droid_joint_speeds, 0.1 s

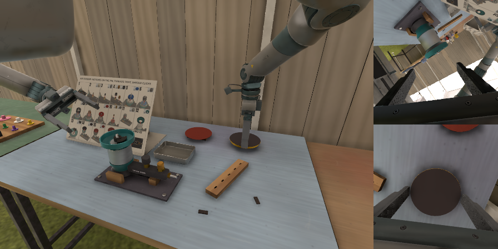R joints 74 36 -114 72 -93 54 -55, 650 -317 38, 0 0 -100, 100 9 0, 128. L joints 32 68 -83 109 156 -49 -152, 315 178 190, -17 -97 -19, 88 -24 42, 103. Torso joints 934. Base. Camera -105 -379 431, 83 36 -42, 39 -92 -2

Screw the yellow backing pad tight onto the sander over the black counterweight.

[0.00, 0.00, 0.00, 0.00, 0.00, 0.00, 0.00, 0.00, 0.00, 0.00, 0.00, 0.00, 0.00, 0.00, 0.00, 0.20, 0.000, 0.000, 0.000, 0.00]
